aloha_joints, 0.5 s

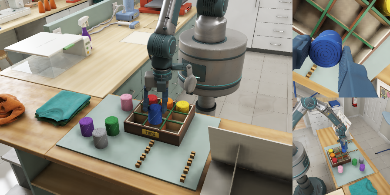R joints -15 42 104 0 33 -23, 558 143 135, 0 0 -100, -62 78 0, 51. Torso joints 355. Base. Camera 1172 685 703, -59 -60 -53, -70 72 -4
[-0.266, 0.737, 1.818, -0.005, 0.582, -0.402, 0.57, 0.355, 0.000, 0.000, 0.000]

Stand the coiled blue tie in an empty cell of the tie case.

[-0.384, 0.656, 2.019, -0.005, 0.467, 0.146, 0.48, 0.355, 0.000, 0.000, 0.000]
